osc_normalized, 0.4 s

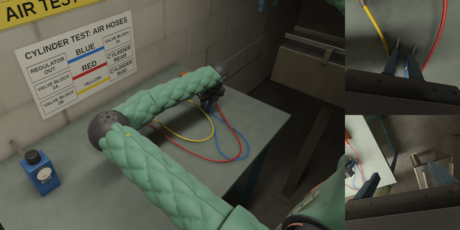R 739 -624 375, 0 1 -100, 0 -100 -1, 110. L 708 -226 31, 25 -8 -97, -31 -95 0, 25. Camera 102 510 783, 57 -50 -65, -66 -75 0

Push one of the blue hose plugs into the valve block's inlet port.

[-0.002, -0.002, 0.001, 0.000, 0.000, 0.000, -1.00, -0.012, 0.091, -0.049, 0.000, 0.000, 0.000, 0.55]
